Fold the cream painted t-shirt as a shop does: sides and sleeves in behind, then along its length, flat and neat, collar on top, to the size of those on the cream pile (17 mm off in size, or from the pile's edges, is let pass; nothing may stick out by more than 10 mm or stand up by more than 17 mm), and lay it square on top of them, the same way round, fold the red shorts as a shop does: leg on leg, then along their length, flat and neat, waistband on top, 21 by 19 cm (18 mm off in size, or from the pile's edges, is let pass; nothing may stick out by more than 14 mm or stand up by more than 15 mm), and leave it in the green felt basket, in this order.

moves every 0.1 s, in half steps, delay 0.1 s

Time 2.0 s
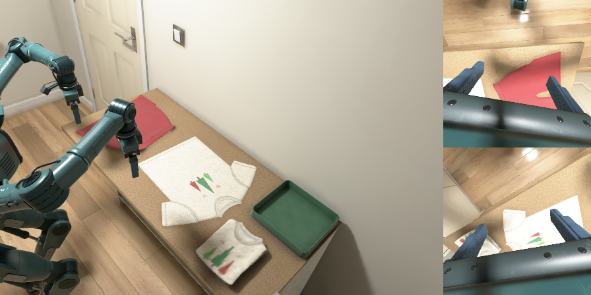C542 R444700445500600499453501588110e413656378 L371712522500600500452500588110e312669566

hold
B501499501
B503496502
B506492504
B510488506
B513485508
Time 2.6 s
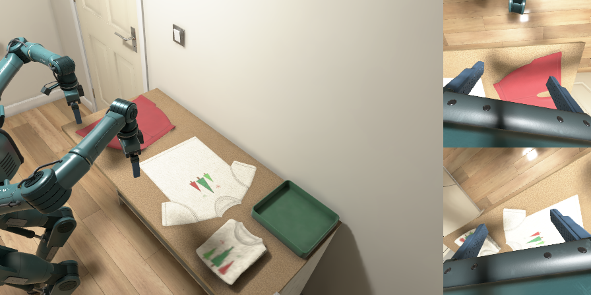C542 R446700445500600499452501588110e415656378 L373712522500600500452500588110e313669565

B516482509
B518478511
B521475513
B524472515
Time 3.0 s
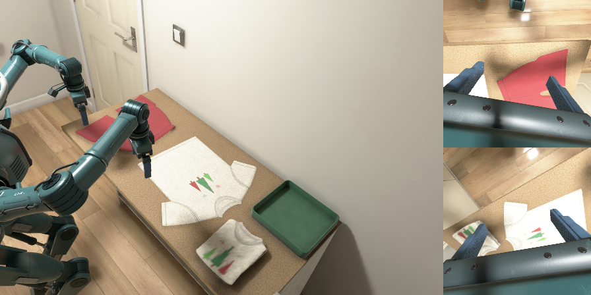C542 R455700445500600499450501587110e426656377 L380712520500600500449500586110e319669561

B526470516
B527468517
B528467518
B530465518
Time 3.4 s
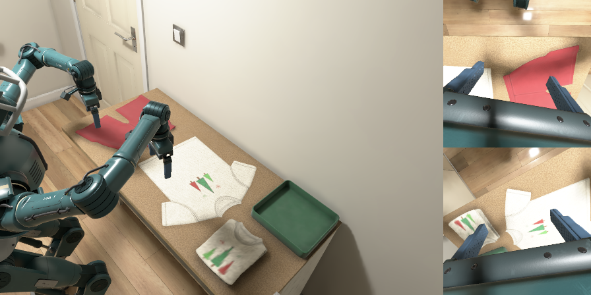C542 R471700446500600499446501584110e445656377 L392712517500600500445500584110e329669555

B531463519
B532462520
B532463520
B533463520
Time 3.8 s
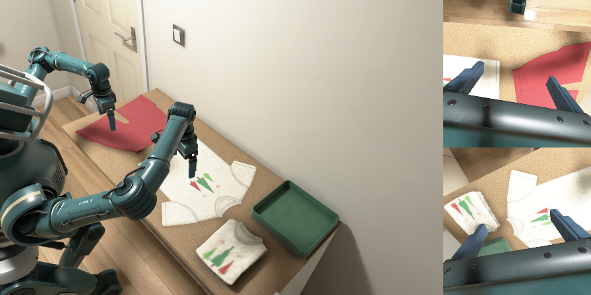C542 R489701448500600499441501581110e468656377 L407712514500600500440500580110e342669549

B532463519
B531463519
B530465518
B529466518
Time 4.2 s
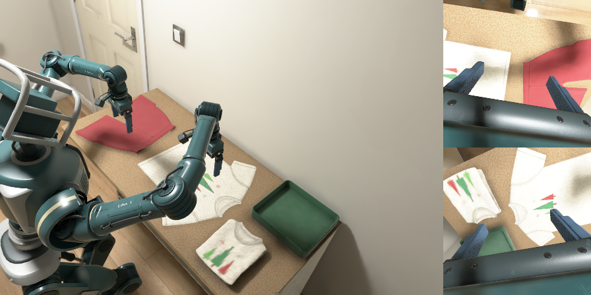C542 R509701451500600499436501577110e491656379 L422712512500600500436500577110e355669543

B527468517
B525470516
B523473514
B521476513
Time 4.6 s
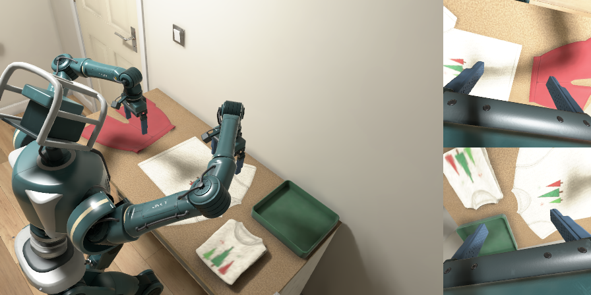C542 R527700455500600499432501573110e516656383 L437712511500600500431500573110e370669538

B518479511
B515481510
B513485508
B510489506
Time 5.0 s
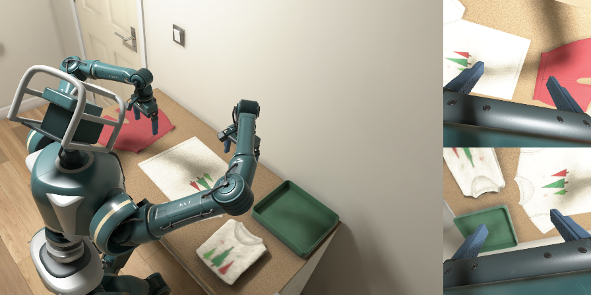C542 R536701458500600499430501571110e525656385 L445712511500600500429500571110e375669536

B506492504
B503496502
hold
hold
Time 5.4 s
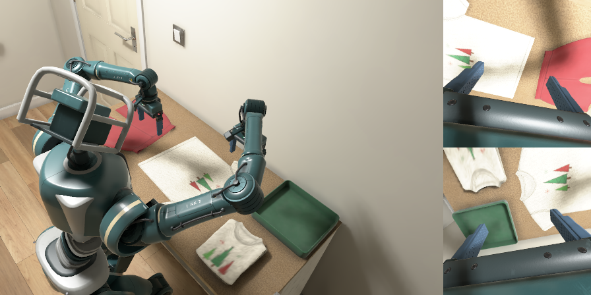C542 R541700459500600499429501570110e531656386 L448712511500600500428500570110e379669535

hold
hold
hold
hold
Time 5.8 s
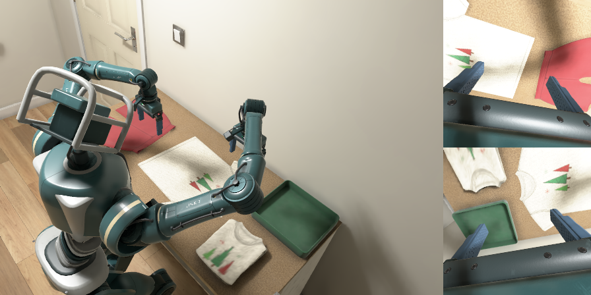C542 R540700459500600499429501570110e531656386 L448712511500600500428500570110e378669535

R500510504500508500460 L506508507500492500460
R503522508500518500460 L512516517500484500460
R504528511500522500460 L517522521500480500460
R503530512500524500460 L518524523500478500460
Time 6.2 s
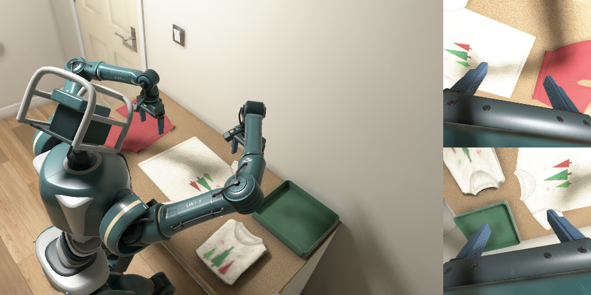C542 R541703461500600499435501576095e531657386 L450715514500600500423500564094e379670535

R503532512500526500460 L520524524500476500460
R505534513500528500464 L522526525500474500464
R505534513500530500500 L521528527500472500500
R504538515500530500500 L522530530501470498500
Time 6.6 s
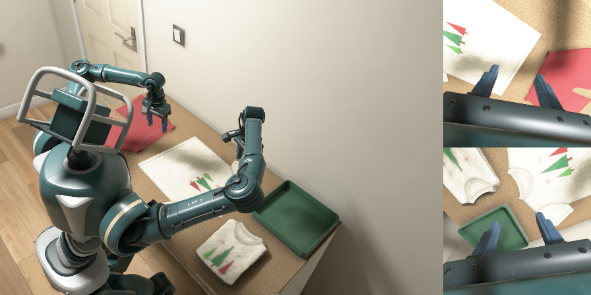C542 R541711463500600499452501588059e532659389 L454720519499600500412499548058e382672536

R504538515500532500500 L524532530501470498500
R503540517502534501500e502506516 L525532531500468500500
R505542518502534501500e500504515 L525534531500468500500
R506544516500536500500 L525534533500466500500
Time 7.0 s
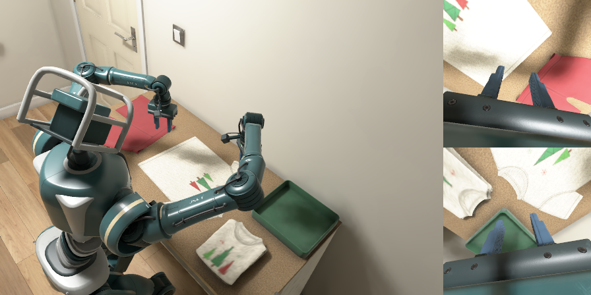C542 R542719467500600499475500597045e532661392 L459727526499600500403499526044e385675537

R505544518500536500500 L526534534501466498500
R505544518500536500500 L526534534501466498500e522506499
R505544518500536500500 L528534535500466500500
R506546516500538500500 L528534535500466500500
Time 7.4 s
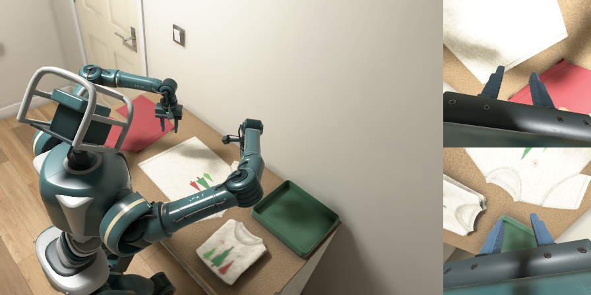C542 R543729471500600499503501600045e533663396 L465735534500600500400500500044e390677537

R505544518500536500500 L526536534500466500500
R503544517500536500500 L525536533501466498500
R503542517501536498500 L525534531501466498500
R506540516503534499500 L525532531500468500500
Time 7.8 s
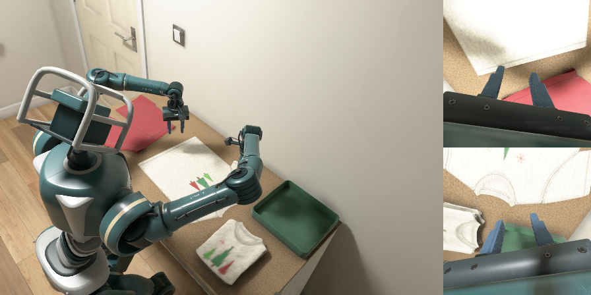C542 R544740475500600499533501594045e533668402 L471744542500600500404500471044e397681537

R506540516502532501500 L525530531500470500500
R504538515500532500500 L524530530500470500500
R502536514500530500500 L523530528503472499500
R505534513500528500500e504528515 L521528527503472499500
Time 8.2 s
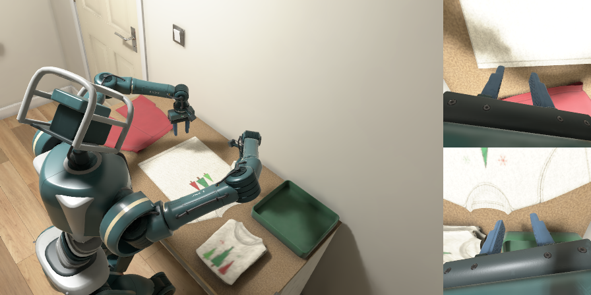C542 R545747478500600500553500585045e533671406 L476749548500600499412499453044e402684536

R503534512500526500500 L520524524500474500500
R503530512500524500500 L519524522500478500500
R504526511500522500500 L517522521501480498500
R503524508500520500500 L514518517501482498500
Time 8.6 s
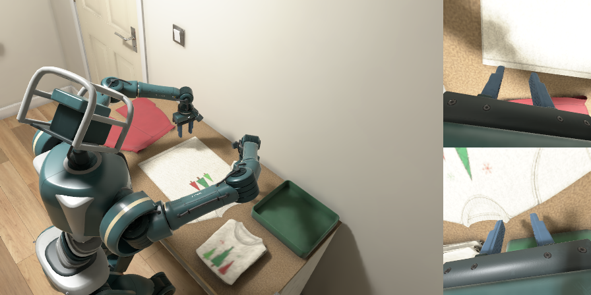C542 R546754480500600500568501573045e533676409 L480755553500600500422500437044e408688535

R502514505 L508510510500488500500
hold
R500500500
hold
R500502500 L499502502
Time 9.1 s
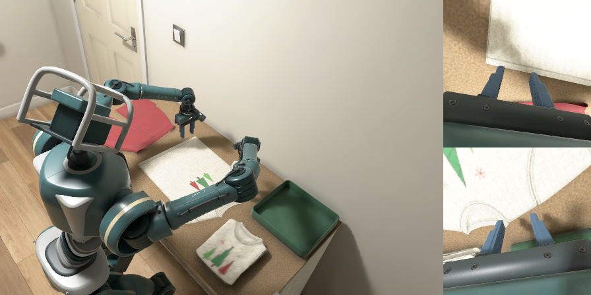C542 R546757481500600500573500568045e533678411 L481757555500600500427500432044e411689534

R500514500500502500500 L498514499
R498528499 L496528494
R497536501 L494536493
R499538502 L496538494
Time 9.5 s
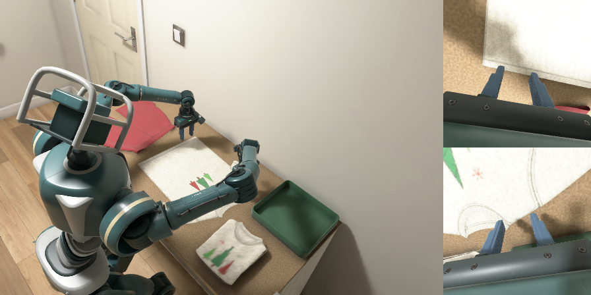C542 R546761481500600500574501568045e533679412 L481761554500600500427500432044e411691534

R500538500 L497538497
R500532500 L499534497
R499528502 L498528499
R499522502 L500522500
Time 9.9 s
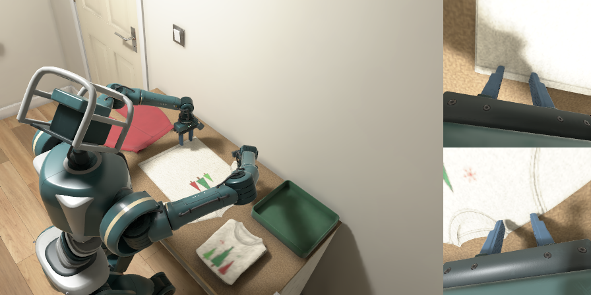C542 R546769481500600500574501568045e533683413 L480769553500600500427500432044e411695534

R500518500 L502516501
R500512500 L501512498
R500506500 L498508499
hold
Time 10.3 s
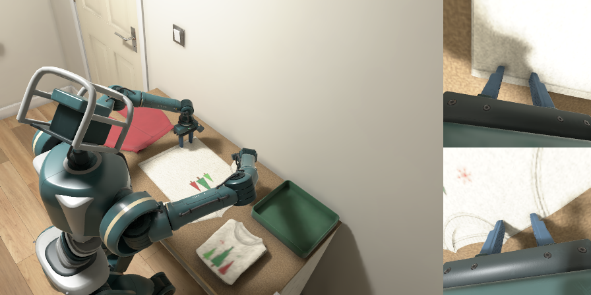C542 R546772481500600500574500568045e533686414 L480771553500600500427500432044e411696534

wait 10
R500502500500500500490 L500506500500500500490
R500504500500500500490 L500506500500500500490
R500504500500500500490 L498506499500500500490
R502502501500500500490 L498506499500500500491
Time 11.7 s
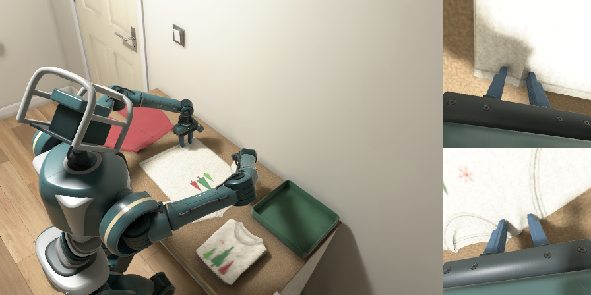C542 R546772481500600500574500568035e533686414 L480771553500600500427500432035e411697534

hold
R502504501500500500503 L500506500500500500503
hold
hold
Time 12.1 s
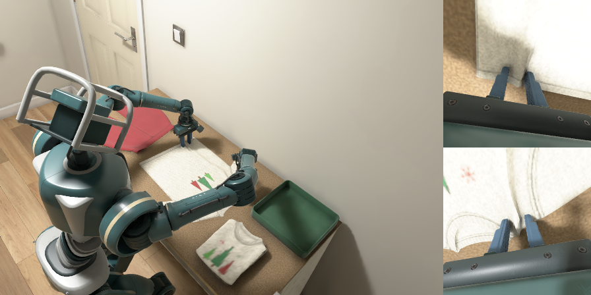C542 R546772481500600500574500568029e533686414 L480771553500600501427501432030e411696534

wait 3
R500502500500500500490 L500506500499500502490
R500502500500500500490 L500506500499500502490
R500502500500500500490 L498506499500500500490
R500502500500500500493 L498506499500500500493
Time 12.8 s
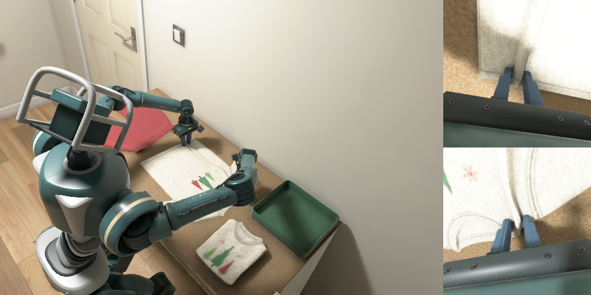C542 R546772481500600500574500568020e533686414 L480771553500600500427500432020e411697534

hold
hold
hold
hold
R502504501500500500493 L499506502500500500493
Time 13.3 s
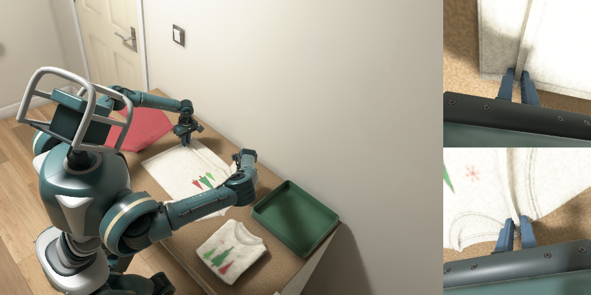C542 R546772481500600500574500568013e533686414 L480771553500600501427500432014e411696534

R502504501500500500493 L499506502500500500493
hold
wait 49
R501486503501498498500 L498490499
R501470503502498496500 L497472501501500498500
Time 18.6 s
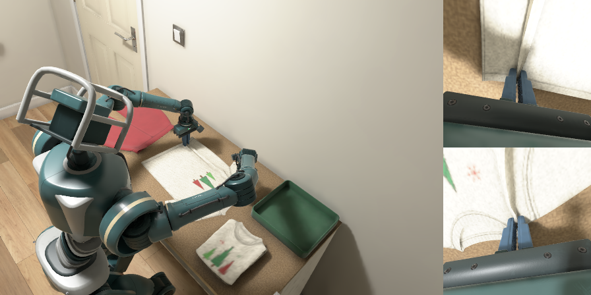C542 R546772481500600500574500568005e533686414 L480771553500600501427501432006e411696534

R502456501503500497500 L499458502503500497495
R500452500503500497500e499466488 L500454500503498497500e488468503
R502450501503500497500 L500452500503498497500
R501448503504500495500 L499448502504500495500
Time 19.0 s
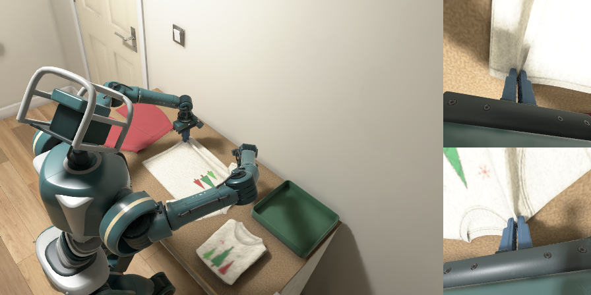C542 R546764482502600502573497568005e533680411 L480764553502600502427503432005e409692535

R503446503505498494500 L501446503505500494500
R505442504505498494500 L503442503505498494500
R506440505505500494500 L502440505507498494500
R507438508508500493500 L504438506508500493500
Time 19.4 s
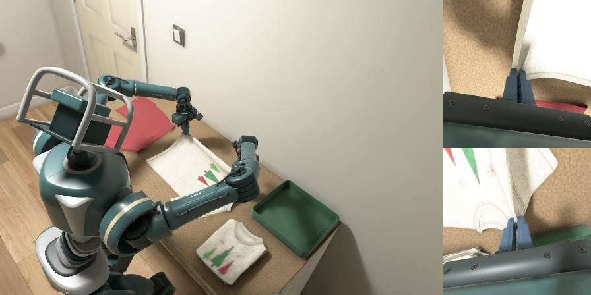C542 R547752482506600506572491569005e533674408 L480752554506600506428509431003e405685535

R508436510509498491500 L505436509509500491500
R508436512509498491500 L507436510509498491500
R509434513509498491500e489468491 L506434511509498491500
R513434515509500491500e487468494 L508434510509498491500
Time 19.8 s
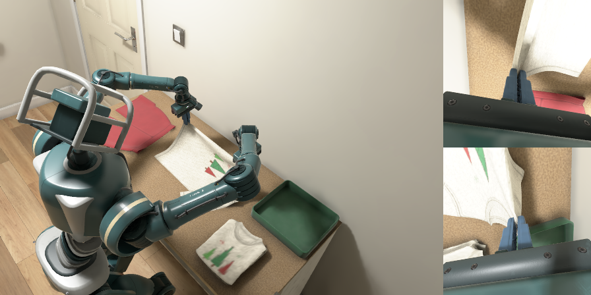C542 R548738485512598513571482568005e532667405 L481738556512598512429517432003e401679535

R513432515509500491500e489472495 L508432510509498491500
R512432517509498491500e489474495 L509432513510500492500
R514434517509498491500 L507434514510500492500
R514434517509498491500 L508434512509498491500
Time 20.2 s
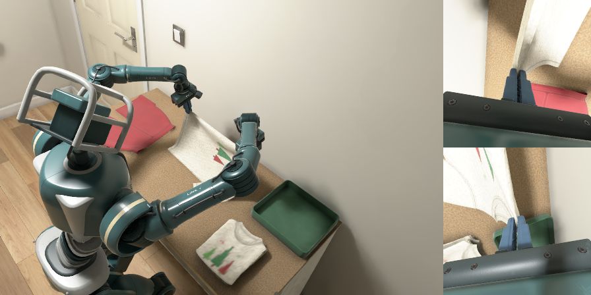C542 R551723488519596519569473567005e529661403 L483723558519596519431527433003e399673534

R513436515509500491500 L509436513509498489500
R513438515509500489500 L511436514509500489500e498472490
R514440517509500489500 L513438515509500491500
R516440518509498491500 L513440515510498492500
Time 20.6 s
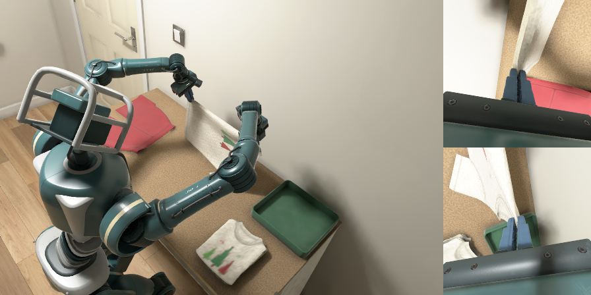C542 R554709492526593526566464566005e527657403 L485709561526593526434537434003e398668533

R516444518509498491500 L513446515510498492500
R514446517509500491500 L515446516509500491500
R515450516508500493500 L512450517508500493500
R515452516508500493500 L513452515508500493500
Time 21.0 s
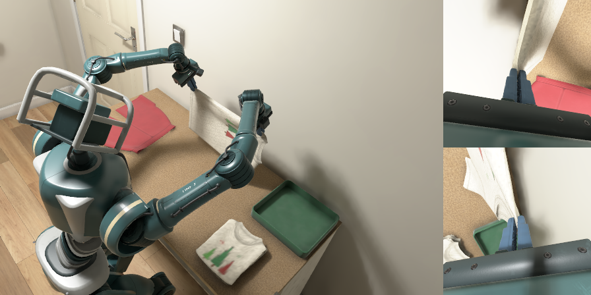C542 R557696496532589532563455563005e525654404 L488696564531589532437545437003e400664530

R515456516508500493500 L514456513508498493500
R513458515508500493500 L511460514508498493500
R513462515505498494500 L511462514506500492500
R509468513504498495500 L510466511505500494500
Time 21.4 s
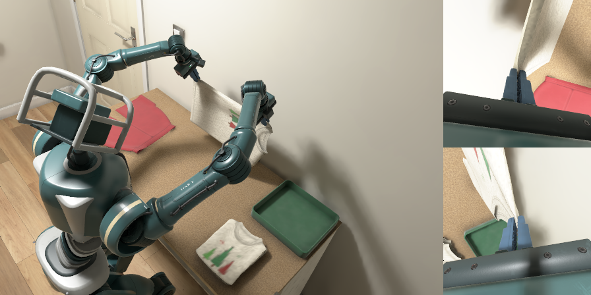C542 R561686499536586537560448561005e523652407 L491686567536586537440552439003e402661528

R506482507503500497500 L506480507
R504494502
L500500500
hold
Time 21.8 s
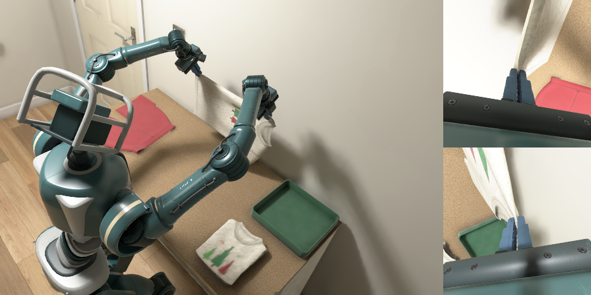C542 R562682501538584539559446560005e522652408 L492682569538584539442555440003e403660527

hold
hold
hold
hold
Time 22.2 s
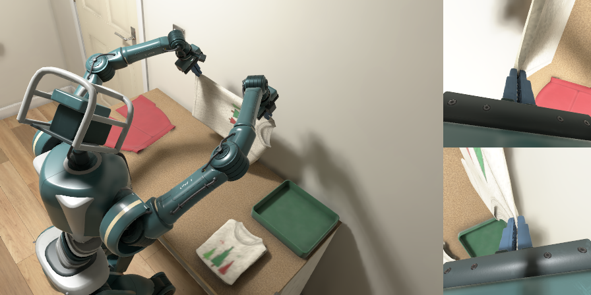C542 R562682501538584539559446560005e522652408 L492682569538584539442555440003e403660527

hold
hold
hold
hold
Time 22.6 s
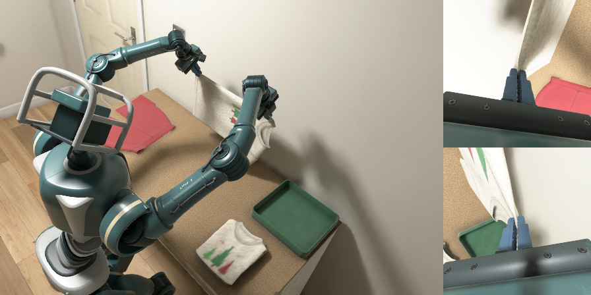C542 R562682501538584539559446560005e522652408 L492682569538584539442555440003e403660527

hold
hold
hold
hold
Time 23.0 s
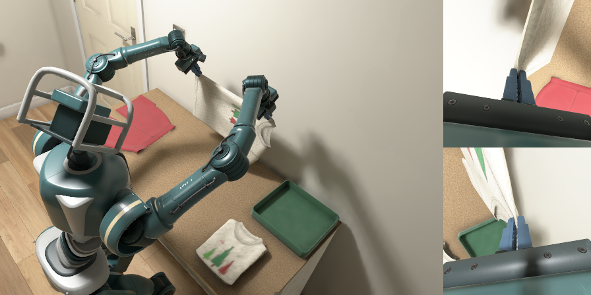C542 R562682501538584539559446560005e522652408 L492682569538584539442555440003e403660527

hold
hold
hold
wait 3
R493510492e501492487 L493510492
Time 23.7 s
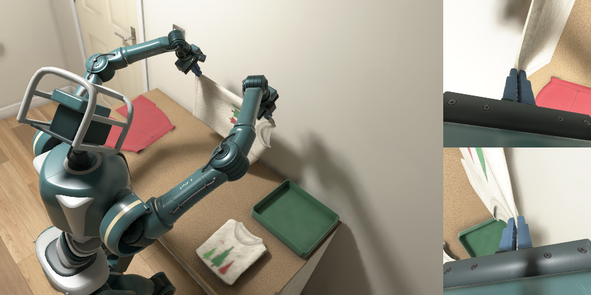C542 R562682501538584539559446560005e522652408 L492682569538584539442555440003e403660527

R485522484e504490476 L485520484499500502500
R480526480497500501500 L480526482
R480526480 L480528480
R479528479 L478530481497500501500
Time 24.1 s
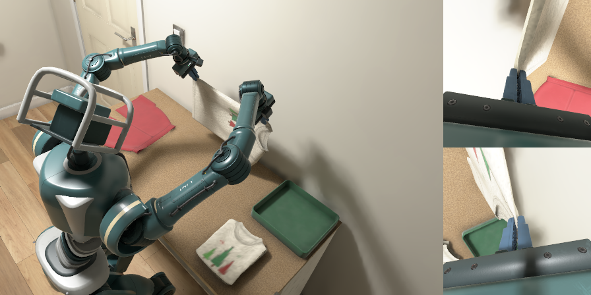C542 R559686498538584538559446560005e522650404 L489686566537584539441554440003e399660529

R478530477499500502500 L477530479
R478532477 L478532477497500501500
R476534476497500503500 L476534476
R474534475 L474534475498500504500
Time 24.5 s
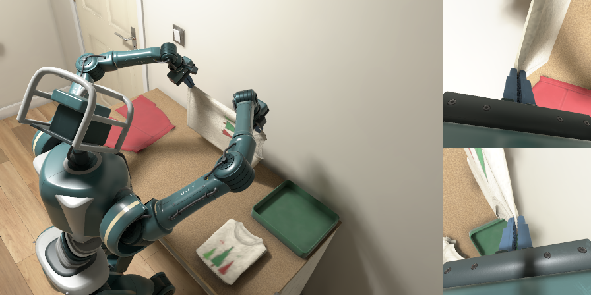C542 R553694492536585537560448561005e525650396 L483694560537585538441553439003e390663532

R475534473 L474534475e472502505
R473536472499500502500 L473536472497500501500
R473538472 L471538472497500501500
R471540472497500503500 L469540473
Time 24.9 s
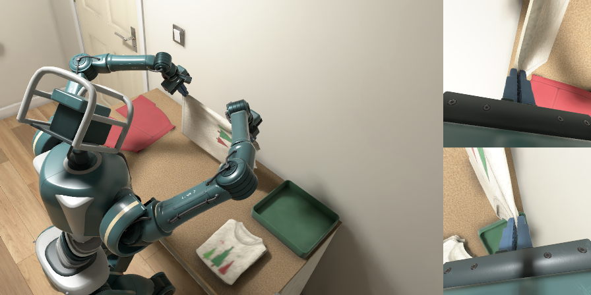C542 R548701487536586537560449561005e526650392 L478701555536586537440551438003e385664533

R470542469 L469540471498500504500
R470540469 L470540469
R470540469497500501500e501500478 L470542469497500503500
R468542468497500503500e501500483 L468544470
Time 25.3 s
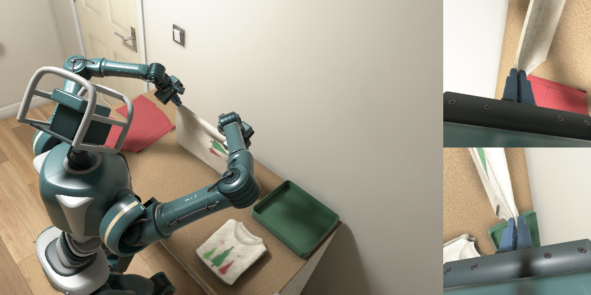C542 R542710480535587536561450562005e527651386 L472710548535587536439550438003e379667534

R468544468e511514481 L468544470497500501500
R468546468498500504500e518526480 L468544468498500504500
R468546468497500503500e514524484 L468544468498500504500
R468546468494500504500e508514488 L467546467496500505500
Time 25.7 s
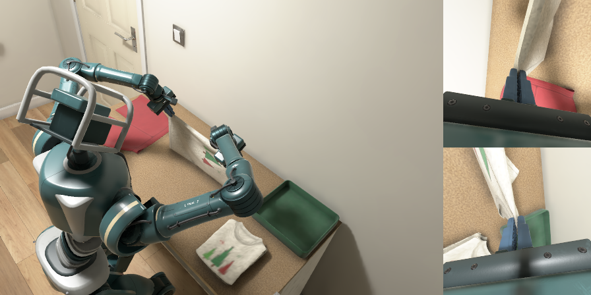C542 R535720473533588534561452563005e529654382 L465720541533588534438548437003e374670535

R467546465492500507500e506510492 L465546466492500507500
R467548465491500509500 L465548466491500509500
R467548465491500509500e513524495 L467548467491500509500
R467548467492500507500e516534494 L467548467491500509500
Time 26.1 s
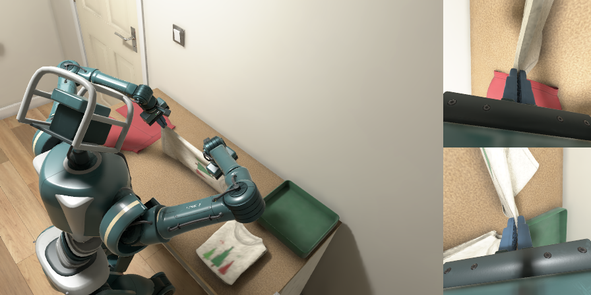C542 R527731464528592529564460566005e532658380 L457731533528592529436540435003e369675536

R467548465492500507500 L467548467491500509500
R467548465491500509500 L467548467492500507500
R468546468491500509500 L468546468492500507500
R468546470492500507500 L468546468491500509500e495508502
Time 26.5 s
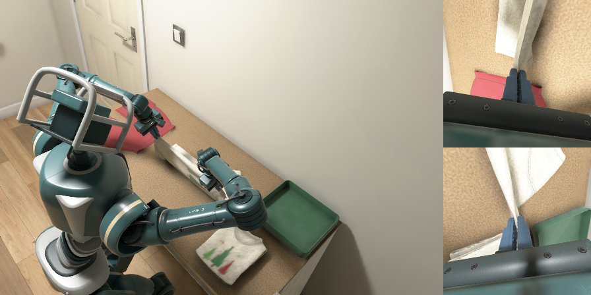C542 R520741458523594524566467568005e534663379 L450741526523594524434533433003e368678536

R470544469490500507500e512524503 L468544468491500509500
R470542469490500507500e515534500 L469540471492500507500
R471540472492500507500 L471540472492498507500
R474538475494500508500 L473538472492500507500
